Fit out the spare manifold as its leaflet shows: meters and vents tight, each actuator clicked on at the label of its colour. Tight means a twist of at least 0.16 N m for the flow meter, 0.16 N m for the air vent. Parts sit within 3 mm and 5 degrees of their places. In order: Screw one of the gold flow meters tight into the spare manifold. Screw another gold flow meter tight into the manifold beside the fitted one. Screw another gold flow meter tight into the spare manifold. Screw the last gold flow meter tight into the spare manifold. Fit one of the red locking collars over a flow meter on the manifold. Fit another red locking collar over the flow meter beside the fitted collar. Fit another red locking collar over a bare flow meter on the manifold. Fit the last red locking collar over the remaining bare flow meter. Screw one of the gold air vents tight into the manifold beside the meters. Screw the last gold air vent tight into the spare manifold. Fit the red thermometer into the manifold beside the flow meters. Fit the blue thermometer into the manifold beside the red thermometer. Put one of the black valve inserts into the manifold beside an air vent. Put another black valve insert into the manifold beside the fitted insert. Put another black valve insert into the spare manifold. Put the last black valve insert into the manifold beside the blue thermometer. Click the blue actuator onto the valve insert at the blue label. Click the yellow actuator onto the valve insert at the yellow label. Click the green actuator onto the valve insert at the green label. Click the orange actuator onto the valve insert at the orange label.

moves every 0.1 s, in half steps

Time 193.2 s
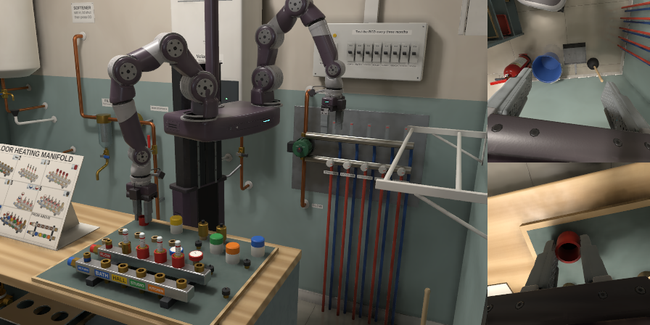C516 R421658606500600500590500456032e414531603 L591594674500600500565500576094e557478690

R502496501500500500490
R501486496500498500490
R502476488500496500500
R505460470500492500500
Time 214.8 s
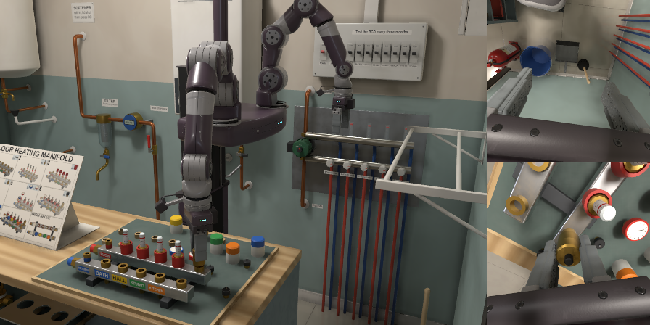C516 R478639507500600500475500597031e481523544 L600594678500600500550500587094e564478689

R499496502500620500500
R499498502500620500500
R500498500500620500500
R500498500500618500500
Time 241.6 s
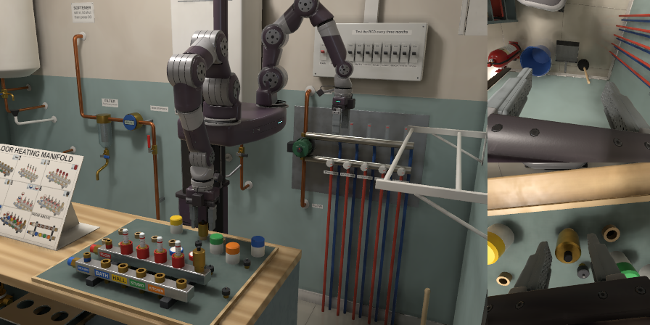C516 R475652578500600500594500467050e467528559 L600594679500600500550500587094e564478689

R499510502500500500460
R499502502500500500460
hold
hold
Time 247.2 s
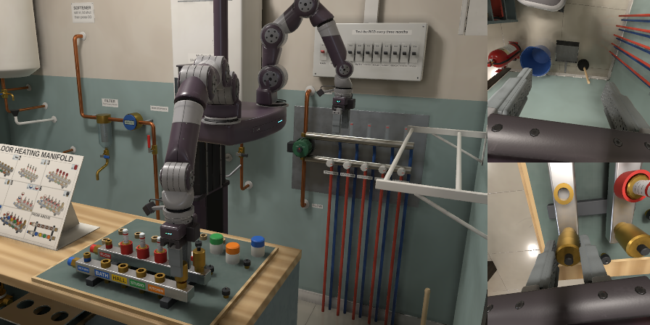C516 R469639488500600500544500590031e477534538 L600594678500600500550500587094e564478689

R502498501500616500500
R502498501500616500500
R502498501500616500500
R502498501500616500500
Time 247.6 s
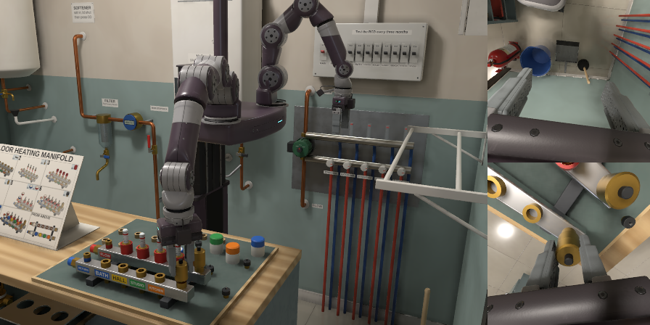C516 R469639488500600500596500528031e477534538 L600594679500600500550500587094e564478689

R502496501500616500500
R502496501500616500500
R500496500500616500500
R500496500500616500500
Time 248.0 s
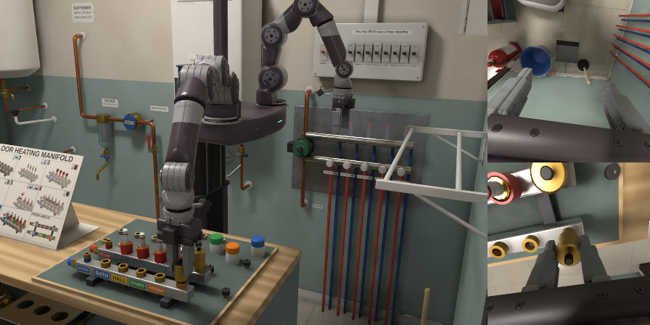C516 R469639488500600500585500447031e477534538 L600594679500600500550500587094e564478689

R500496500500616500500
R500496500500616500500
R500496500500616500500
R500496500500616500500
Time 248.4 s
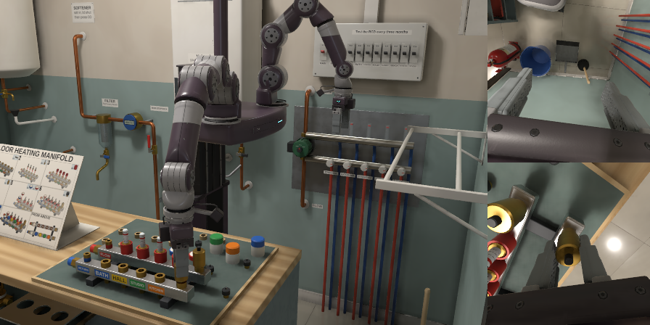C516 R469639488500600500517500402031e477534538 L600594679500600500550500587094e564478689

R497496501500616500500
R499496502500616500500
R499496502500616500500
R499496502500616500500
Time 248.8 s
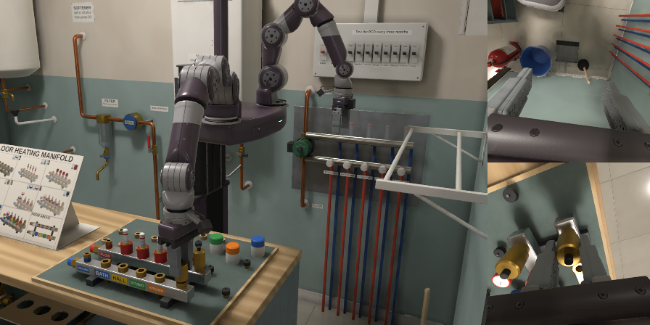C516 R469639488500600500438500421031e477534538 L600594678500600500550500587094e564478689

R499496502500612500500
R499496502500590500500
R499496502500564500500
R499496502500534500500
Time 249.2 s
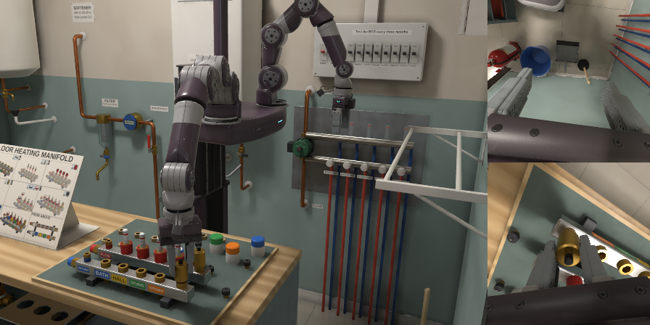C516 R469639488500600500403500476031e477534538 L600594678500600500550500587094e564478689

hold
hold
hold
R499496502500500500515
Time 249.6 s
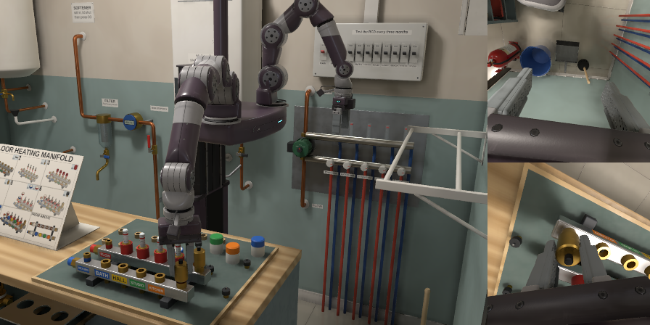C516 R469639488500600500402500481031e477534538 L600594678500600500550500587094e564478689

R499496502500500500512
hold
R499500504
R499500504500484500500
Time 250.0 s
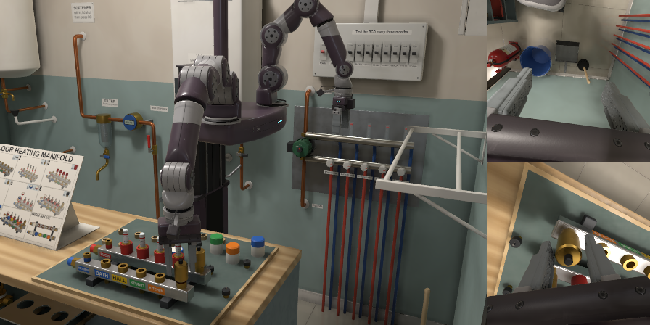C516 R469639488500600500402500481043e477534538 L600594678500600500550500587094e564478689

R499498502500456500500
R499496502500426500500
R501496503500400500500
R500498504500386500500
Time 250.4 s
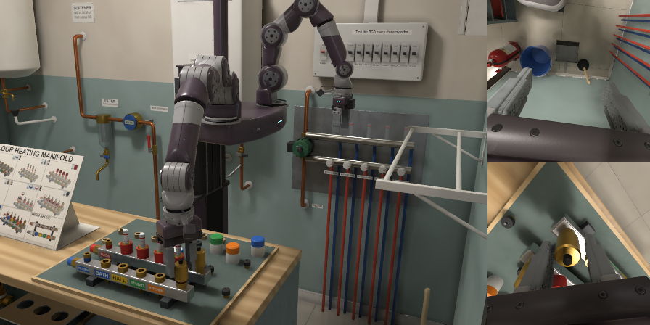C516 R469639488500600500422500437043e477534538 L600594678500600500550500587094e564478689

R499498504500382500500
R499498502500382500500
R499498502501380498500
R501498503501380498500
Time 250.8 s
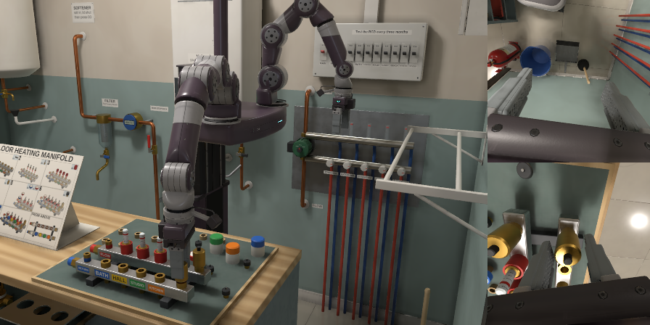C516 R469639488500600500497500400043e477535538 L600594678500600500550500587094e564478689

R499498502500382500500
R501498503500382500500
R501496503500380500500
R499496504500380500500
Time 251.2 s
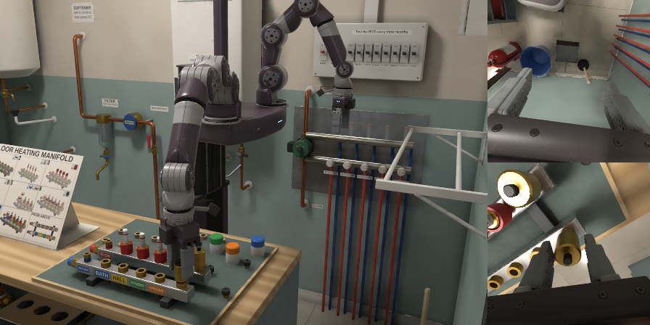C516 R469639488500600500574500432043e477535538 L600594678500600500550500587094e564478689

R499496504500382500500
R499498504500382500500
R499498502500380500500
R499498502500380500500
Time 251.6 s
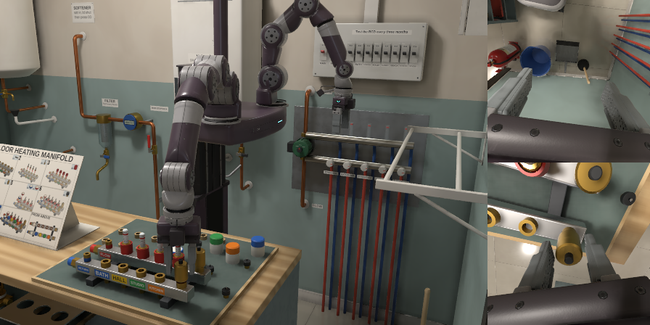C516 R469639488500600500599500512043e477534538 L600594678500600500550500587094e564478689

R499498504500382500500
R499498504500382500500
R501498503500382500500
R501498503500380500500
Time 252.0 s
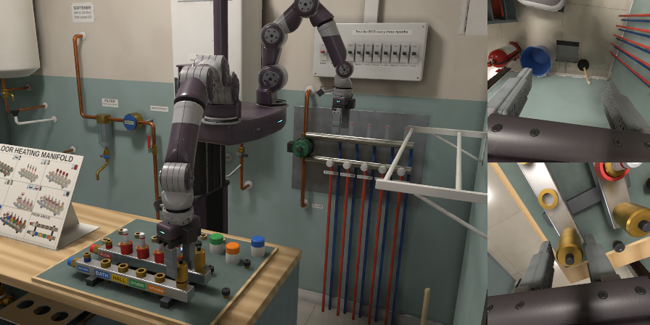C516 R469639488500600500556500583043e477535538 L600594678500600500550500587094e564478689

R499496502500380500500
R499496502500380500500
R499496502500382500500
R501498503498382499500
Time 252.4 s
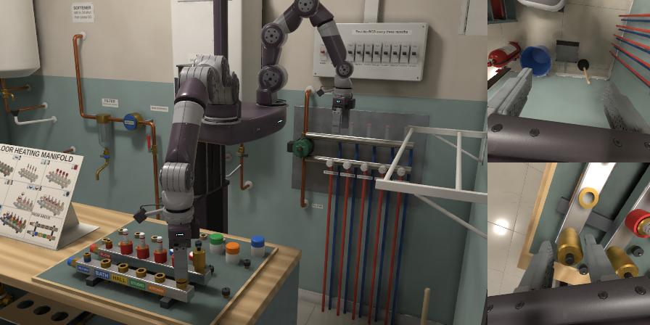C516 R469639488500600501474499596043e477535538 L600594678500600500550500587094e564478689

R501498503498382499500
R499498504500396500500
R499496504500420500500
R499498502500450500460
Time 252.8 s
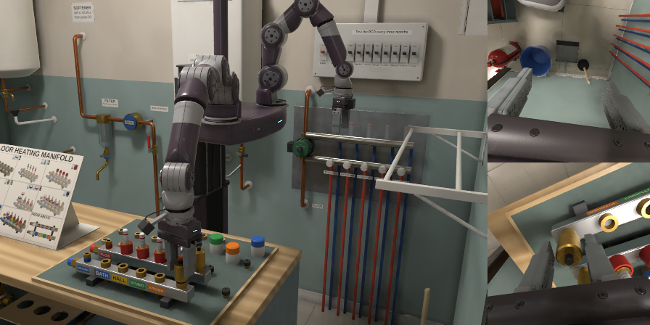C516 R469639488500600500416500554043e477535538 L600594678500600500550500587094e564478689

R499498502500478500460
R499498502500494500460
hold
R501498503498516499500
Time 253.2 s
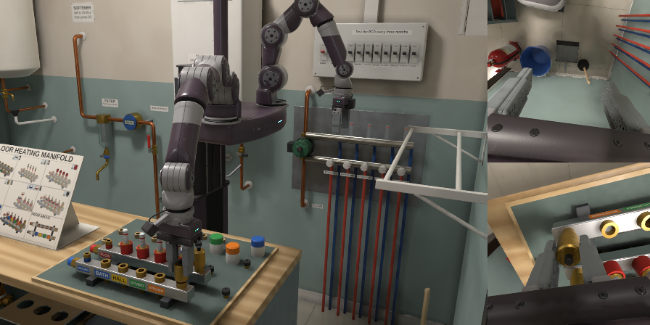C516 R469639488500600501411500545030e477535538 L600594679500600500550500587094e564478689

R501498503498544499500
R501498503500574500500
R501498503500600500500
R501498503500614500500
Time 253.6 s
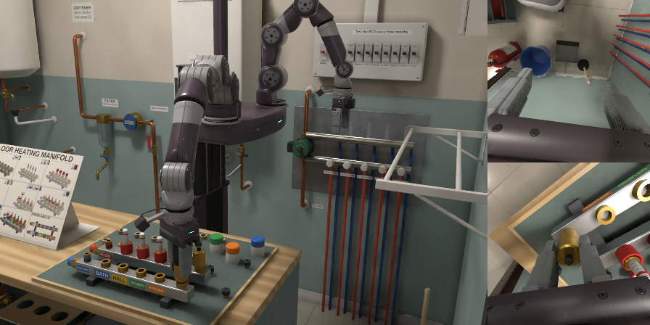C516 R469639488500600500441500581030e477535538 L600594679500600500550500587094e564478689

R501498503500620500500
R501498503500620500500
R502498501500618500500
R502498501500620500500
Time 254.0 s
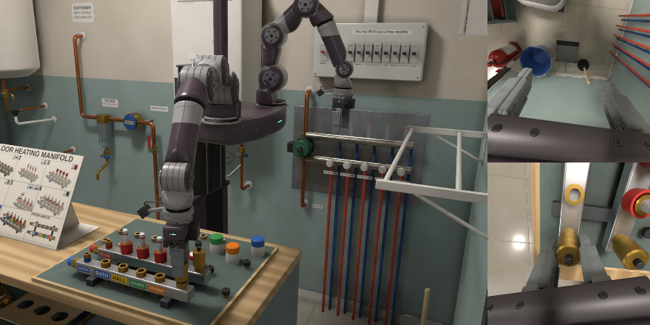C516 R469639488500600500523500597030e477535539 L600594679500600500550500587094e564478689

R502498501500620500500
R502498501500620500500
R502498501500620500500
R502498501500620500500
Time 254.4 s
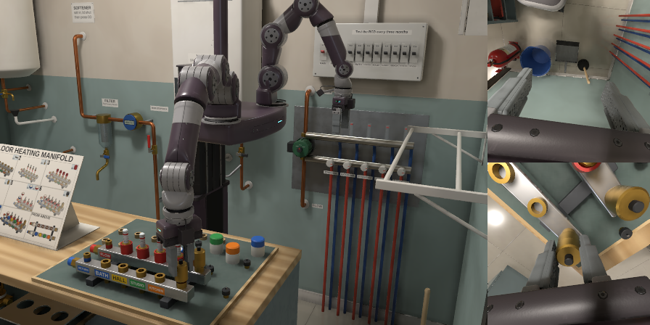C516 R469639488500600500589500545030e477535539 L600594679500600500550500587094e564478689

R502498501500618500500
R500498500500620500500
R500498500500620500500
R500496500500620500500
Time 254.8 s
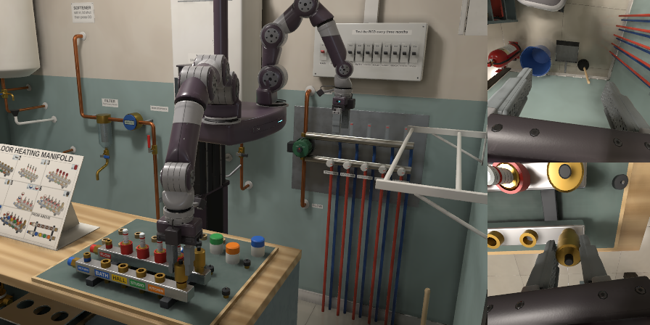C516 R470639488500600500593500462030e477535539 L600594679500600500550500587094e564478689

R500496500500618500500
R500496500500618500500
R500496500500620500500
R499496502500620500500
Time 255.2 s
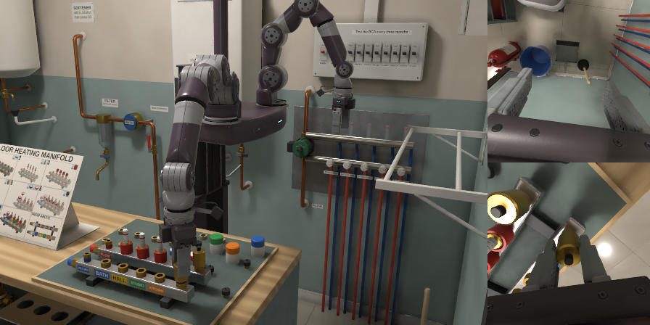C516 R470639488500600500532500405030e477535539 L600594678500600500550500587094e564478689

R499498502500620500500
R499498502500620500500
R499498502500618500500
R499498502500618500500
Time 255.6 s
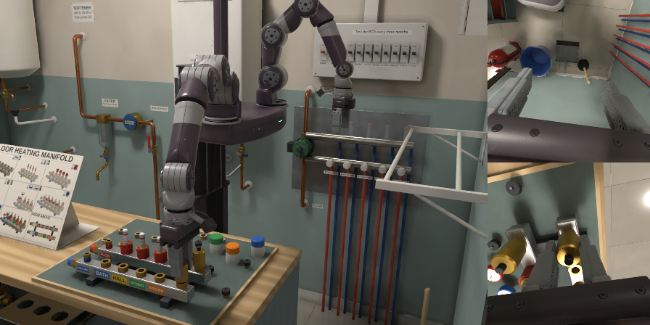C516 R470639488500600500449500414030e477535539 L600594678500600500550500587094e564478689

R499498502500618500500
R499498502500606500500
R499498502500580500500
R499498502500550500500
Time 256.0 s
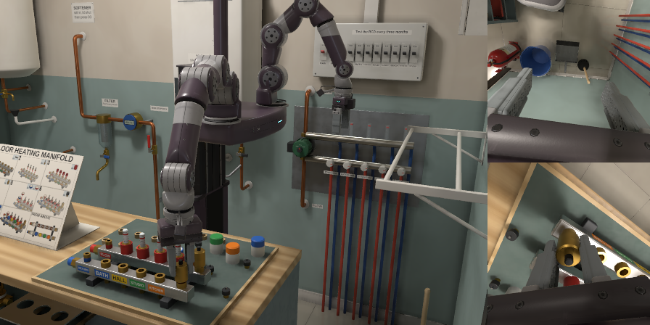C516 R469639488500600500404500471030e477535539 L600594678500600500550500587094e564478689

R499498502500522500500
hold
hold
R499498502500500500514
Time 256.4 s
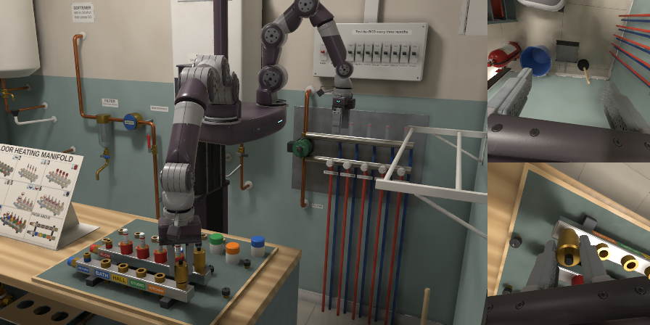C516 R469639488500600500402500481030e477535538 L600594679500600500550500587094e564478689

R499498502500500500512
hold
hold
R500496504500494500500
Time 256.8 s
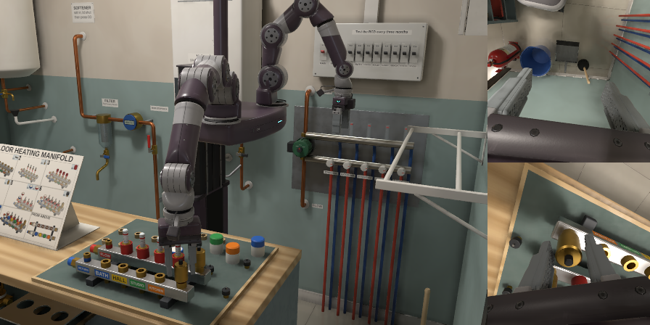C516 R469639487500600500402500481042e477535538 L600594678500600500550500587094e564478689

R500496504500472500500
R499498502500442500500
R499498502500412500500
R499498502500392500500
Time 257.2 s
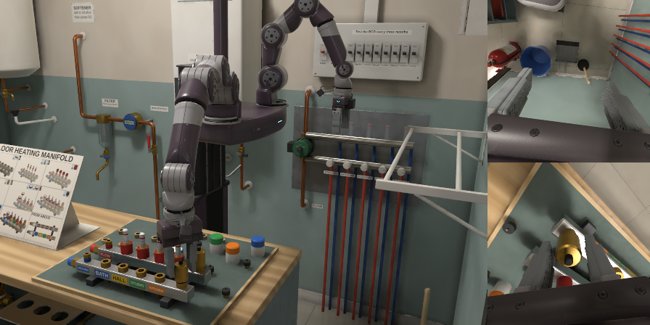C516 R469639488500600500416500446042e477535538 L600594679500600500550500587094e564478689

R499498502500382500500
R499498504500380500500
R499498504501382498500
R499496502501382498500
